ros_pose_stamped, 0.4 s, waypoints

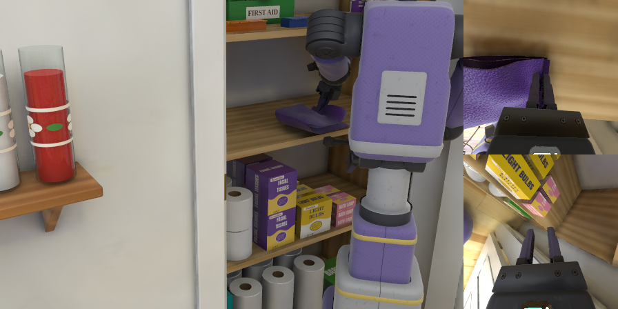R 361 82 787, 59 25 -77, 78 9 62, 21. L 512 185 927, 24 30 -92, 68 -73 -6, 5. Camera -1143 120 1357, 92 20 -34, 22 -98 0
right_pose: {position: {x: 0.3612, y: 0.0818, z: 0.7873}, orientation: {x: 0.602, y: 0.722, z: 0.304, w: 0.155}}
right_gripper: {position: 0.0215}
left_pose: {position: {x: 0.5116, y: 0.1851, z: 0.9273}, orientation: {x: -0.915, y: -0.355, z: -0.167, w: 0.099}}
left_gripper: {position: 0.0047}

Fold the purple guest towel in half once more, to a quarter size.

right_pose: {position: {x: 0.3610, y: 0.0817, z: 0.7873}, orientation: {x: 0.602, y: 0.722, z: 0.303, w: 0.155}}
left_pose: {position: {x: 0.5115, y: 0.1854, z: 0.9225}, orientation: {x: -0.914, y: -0.358, z: -0.162, w: 0.103}}
left_gripper: {position: 0.0000}
